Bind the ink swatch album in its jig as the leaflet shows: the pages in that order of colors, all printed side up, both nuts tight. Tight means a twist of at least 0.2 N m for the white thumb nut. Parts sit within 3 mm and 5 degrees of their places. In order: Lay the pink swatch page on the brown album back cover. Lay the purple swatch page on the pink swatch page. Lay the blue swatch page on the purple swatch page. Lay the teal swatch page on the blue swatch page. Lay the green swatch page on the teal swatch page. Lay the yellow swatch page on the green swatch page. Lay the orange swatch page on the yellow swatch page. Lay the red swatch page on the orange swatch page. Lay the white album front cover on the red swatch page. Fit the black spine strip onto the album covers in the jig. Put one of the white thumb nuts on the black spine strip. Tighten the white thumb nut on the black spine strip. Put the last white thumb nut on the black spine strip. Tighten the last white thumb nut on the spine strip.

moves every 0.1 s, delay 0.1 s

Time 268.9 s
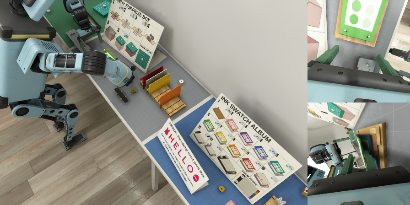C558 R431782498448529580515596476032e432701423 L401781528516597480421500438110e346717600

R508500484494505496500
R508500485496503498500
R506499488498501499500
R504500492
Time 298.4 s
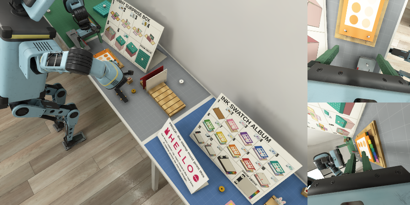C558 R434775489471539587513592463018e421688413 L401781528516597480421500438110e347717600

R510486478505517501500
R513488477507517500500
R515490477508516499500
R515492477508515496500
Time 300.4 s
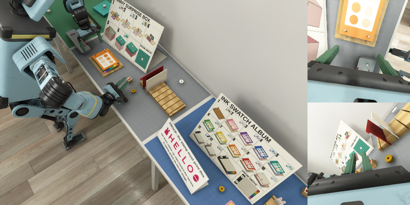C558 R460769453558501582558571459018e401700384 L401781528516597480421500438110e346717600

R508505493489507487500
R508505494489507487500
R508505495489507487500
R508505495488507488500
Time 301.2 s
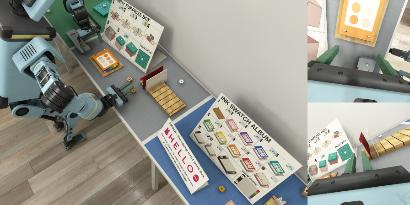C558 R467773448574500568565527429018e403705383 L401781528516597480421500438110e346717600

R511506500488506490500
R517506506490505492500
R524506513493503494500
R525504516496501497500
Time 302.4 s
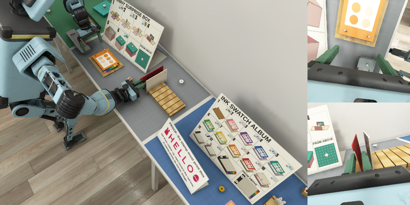C558 R487777459580500560560500420018e410721384 L401781528516597480421500438110e347717600

hold
R500500500
hold
R500500500500500500482
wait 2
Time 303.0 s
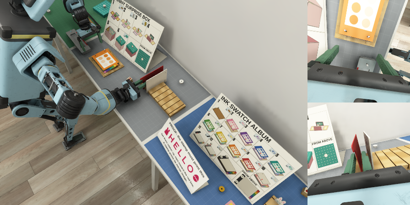C558 R487777459580500560560500420016e410722384 L401781528516597480421500438110e347717600

hold
hold
hold
R500497500
R500492500
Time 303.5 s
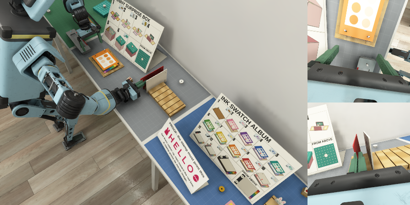C558 R487777459580500560560500420001e410722384 L401781528516597480421500438110e346717600

R500483500
R499475499e490484496
R496466497
R491460494
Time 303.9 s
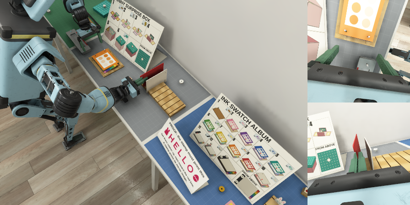C558 R487769459580500560560500420001e408717383 L401781528516597480421500438110e347717600

R486456491
R484456489
R483458490502498501500
R483463493504496503500
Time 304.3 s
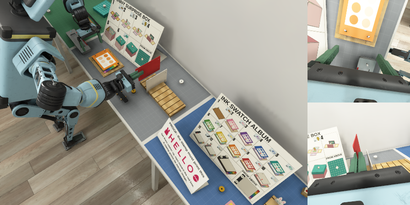C558 R481750455580501560560500420001e397701381 L401781528516597480421500438110e347717600

R484476500507493505500
R485489506509490507500
R487497509510489509500
R487500509509488510500
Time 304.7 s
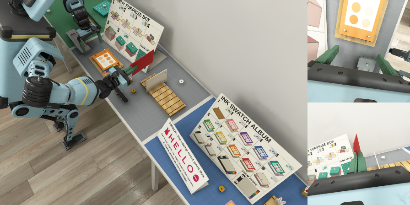C558 R474741455572500569568514428001e387694380 L401781528516597480421500438110e346717600

R487500509509488510500
R487499509509488510500
R487500510509488511500
R487502510508488512500
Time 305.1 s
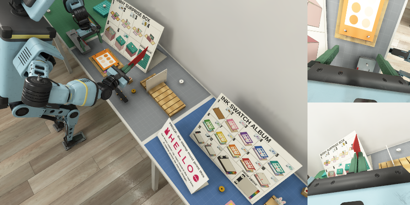C558 R469741459559500581576534444001e386693380 L401781528516597480421500438110e347717600

R487503510507488512500
R487503510507489512500
R488503510506489512500
R488503510506488512500
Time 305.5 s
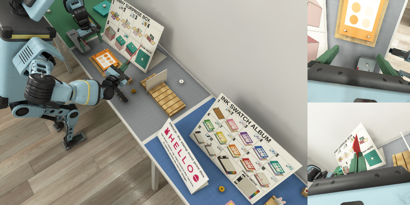C558 R463743463544500590576553462001e389691383 L401781528516597480421500438110e346717600

R488503510505488512500
R487503510505488512500
R487504510504488513500
R487504510503488513500
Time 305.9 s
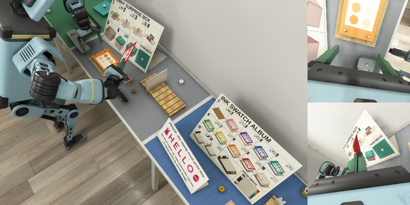C558 R458744468528500596570568480001e394691385 L401781528516597480421500438110e347717600

R488504510503488513500
R488504510502488513500
R488505511501488513500
R488506511501488513500
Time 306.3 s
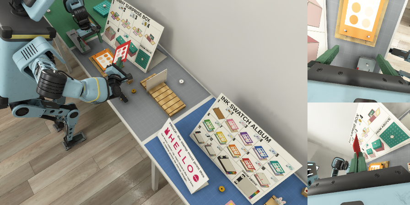C558 R452746472510501599558581494001e399691388 L401781528516597480421500438110e347717600

R487506511500488513500
R487506510499488512500
R488507511498488512500
R488508512497488512500e514508506
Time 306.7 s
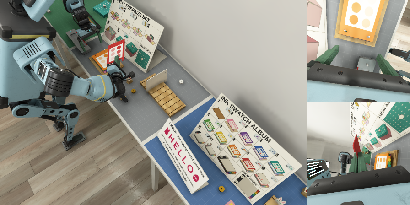C558 R447749477492501600542591502001e405693391 L401781528516597480421500438110e347717600

R488508512496488512500
R487509511495487512500
R487510512494487511500
R486511513493487511500
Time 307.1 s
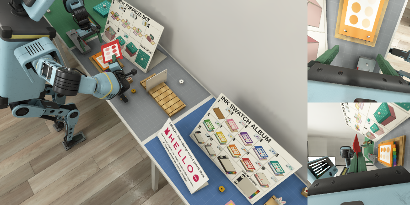C558 R442752482473505596524597502001e411696394 L401781528516597480421500438110e347717600

R486512514492488510500e517502518
R487514515491488508500e520496527
R486517517491487506500e524491538
R485522520491486505500
